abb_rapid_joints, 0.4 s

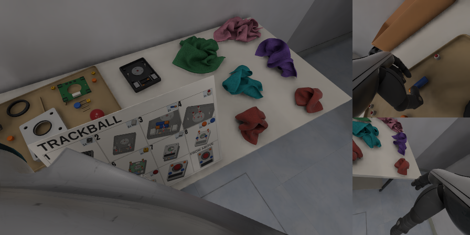R joints -7 53 27 130 54 -84 18, 392 -410 189, 0 0 -100, 100 0 0, 96, tips 15 -12 123, 21 106 124, 4 106 125. L joints 85 93 -130 73 76 -72 145, 116 728 21, -6 4 -100, 90 -42 -7, 14, tips 18 -27 106, 17 -68 108, 6 -43 74. Torso joints 329. Base. Head 20 60. Camera 123 23 568, 47 17 -87, 34 -94 0
T_ROB_R: MoveAbsJ [-6.6,53.4,26.6,130.3,53.9,-84.5,18.5], vmax, fine, tool0;
T_ROB_R: g_MoveTo 96.0;
T_ROB_R: Set_thumb [15.0,-11.9,123.1];
T_ROB_R: Set_index [21.2,105.6,124.2];
T_ROB_R: Set_middle [4.0,106.2,125.3];
T_ROB_L: MoveAbsJ [85.1,93.1,-130.2,72.7,76.4,-71.6,145.2], vmax, fine, tool0;
T_ROB_L: g_MoveTo 13.8;
T_ROB_L: Set_thumb [17.7,-26.8,106.4];
T_ROB_L: Set_index [17.4,-67.8,107.9];
T_ROB_L: Set_middle [6.4,-43.5,74.4];
Set_torso [328.9];
Set_base [0.0,0.0,0.0];
Set_head [20.0,60.1];

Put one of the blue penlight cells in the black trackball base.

T_ROB_R: MoveAbsJ [-6.7,53.3,26.7,130.3,53.9,-84.5,18.5], vmax, fine, tool0;
T_ROB_L: MoveAbsJ [83.6,90.4,-131.7,70.2,79.4,-70.0,145.2], vmax, fine, tool0;
T_ROB_L: g_MoveTo 13.7;
T_ROB_L: Set_thumb [17.7,-26.7,106.4];
T_ROB_L: Set_index [17.4,-67.3,108.2];
T_ROB_L: Set_middle [6.4,-43.5,74.6];
Set_base [-0.2,0.1,0.0];
Set_head [19.9,60.2];
